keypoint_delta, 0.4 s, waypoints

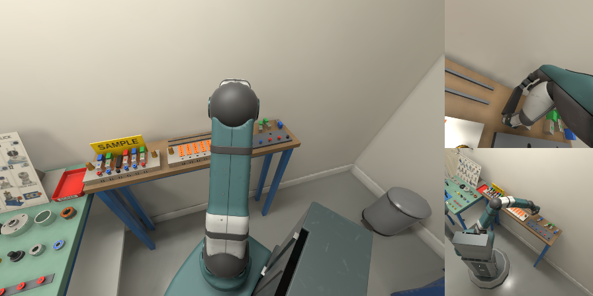R 44 539 731, 3 100 0, 4 0 100, 43, tips 15 7 124, 14 87 125, 6 44 64. Base. Head -53 44. Camera 600, 0 69 72, 100 0 0

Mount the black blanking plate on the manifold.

R420480434505500515491500485t501514499i501486499m500501498 B500500500
